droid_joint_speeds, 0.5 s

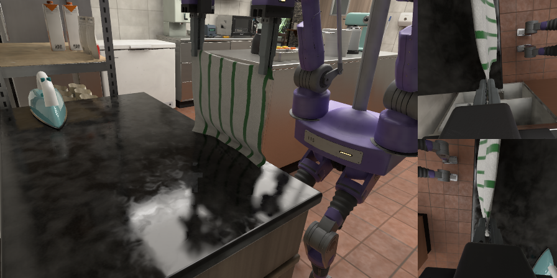R joints 2 16 70 0 80 -92, 489 -195 1052, 0 0 -100, 100 0 0, 6. L joints -13 17 70 -3 81 -76, 486 61 1048, 0 0 -100, -100 0 0, 3. Torso joints 230. Camera 919 451 1140, -55 -73 -42, -81 58 4

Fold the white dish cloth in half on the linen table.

[-0.01, 0.12, 0.09, 0.00, -0.02, 0.01, 0.94, 0.03, 0.13, 0.08, 0.00, -0.02, -0.03, 0.95, 0.000]
